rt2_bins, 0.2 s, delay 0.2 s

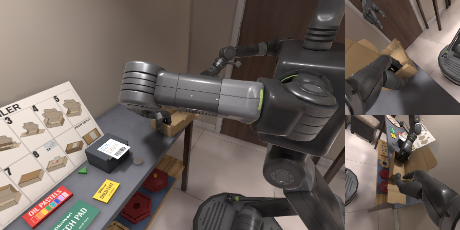R 366 -253 925, 5 9 -99, 48 87 10, 0, tips 55 74 95, 21 104 125, 5 40 64, -10 37 59, -24 37 54. L 460 40 829, -3 -10 -99, 25 96 -10, 12, tips 15 -35 124, 21 -63 125, 3 -61 125, -13 -60 122, -27 -60 109. Base. Camera 97 631 1364, 40 -74 -55, -88 -48 1

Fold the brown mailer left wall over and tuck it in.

0 128 128 128 128 128 128 255 128 128 128 128 128 128 128 128 128 128 128 128 128 128 128 128 128 128 128 128 128 139 128 134 127 128 123 127 128 124 128 128 125 128 128 124 128 128 128 128
